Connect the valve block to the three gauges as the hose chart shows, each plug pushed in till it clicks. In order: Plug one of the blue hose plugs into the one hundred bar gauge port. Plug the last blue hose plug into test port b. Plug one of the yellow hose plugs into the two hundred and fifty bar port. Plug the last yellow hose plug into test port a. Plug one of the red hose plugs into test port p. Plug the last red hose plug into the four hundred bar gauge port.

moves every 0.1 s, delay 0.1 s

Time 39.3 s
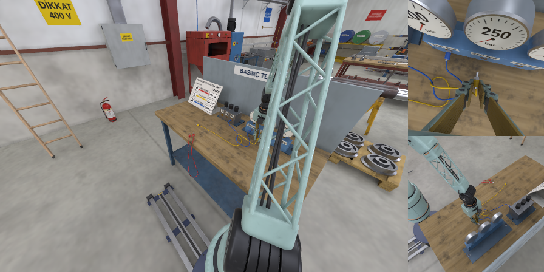C539 R598660443507599509569502428016e567481371

R510505509500503498500
R505503506
hold
R500501501
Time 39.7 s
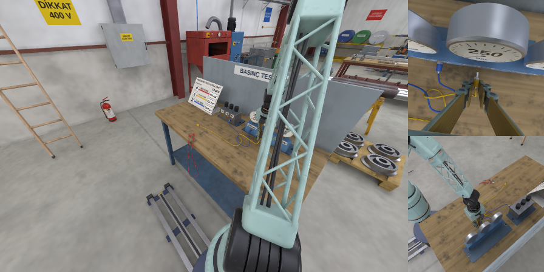C539 R604663447508599507565500424016e570485375

hold
hold
R504501504500501500500
R508502507
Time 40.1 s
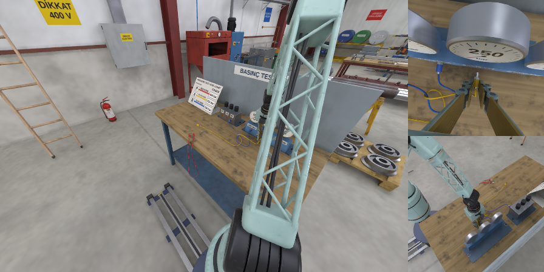C539 R604663447509599508565500424016e570485375

R510502508
R510500508
R509499507
R511500510502500498500
